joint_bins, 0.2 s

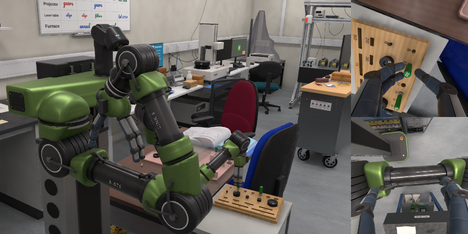R joints 2 78 132 1 111 -1, 252 -229 1261, 0 0 -100, 100 0 0, 126, tips 0 -75 146, 12 74 147, -12 74 147. L joints 54 16 112 -24 -101 -141, 338 617 809, 7 -10 -99, -21 97 -11, 20, tips 0 19 145, 12 -18 146, -12 -18 147. Torso joints 469. Base. Camera 745 -840 1586, -45 84 -29, 88 48 3

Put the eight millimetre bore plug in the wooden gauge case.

128 128 128 128 128 128 255 128 128 128 128 128 128 128 128 128 133 139 132 129 115 118 41 128 128 128 128 128 128 128 128 128 128 128 128 128
